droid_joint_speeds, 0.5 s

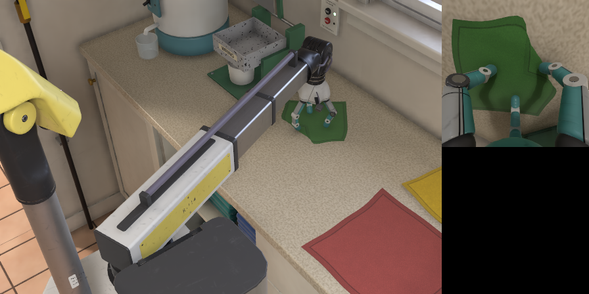R joints 70 159 159 0 -91 -98, 307 -709 915, 0 1 -100, 88 47 1, 79, tips 0 -44 146, 46 27 146, -39 22 146. Torso joints 680. Camera -737 270 2114, 63 -39 -67, -57 -82 -6

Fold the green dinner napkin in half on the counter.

[0.01, -0.013, -0.013, 0.06, -0.17, -0.01, 0.38, 0.000, 0.000, 0.000, 0.012, 0.007, 0.001, 0.000, 0.000, 0.000, 0.000]
